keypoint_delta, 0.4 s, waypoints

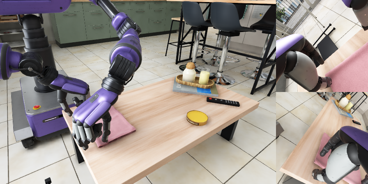R -324 544 795, 1 100 0, 85 -1 52, 35, tips 27 39 217, 27 124 219, 11 76 130, -17 71 116, -37 68 105. L -184 545 561, 7 99 -12, 85 1 52, 35, tips 26 -40 218, 27 -125 219, 11 -76 130, -18 -71 116, -38 -69 103. Camera 584, 0 48 88, 100 0 0

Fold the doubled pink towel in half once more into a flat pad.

R493480495502499502495500497t500500500i500499500m500500500r500500499l500500499 L493479495503501502495500497t500500500i500500500m500500500l500500500
